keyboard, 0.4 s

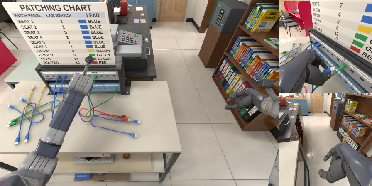R 371 436 346, -45 85 28, 53 0 85, 15, tips 15 25 124, 15 68 125, 6 43 74, -10 40 66, -22 39 59. L -267 475 516, 20 79 58, 93 4 -36, 0, tips 18 -38 124, 15 -61 125, 6 -45 63, -10 -43 56, -22 -42 50. Base. Head 0 47. Camera 1494, 0 73 68, 100 0 0

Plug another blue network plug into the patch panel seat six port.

L> a72 f3 w18 k1 q14 j1 x1 thumb 0 1 1 index 0 -1 1
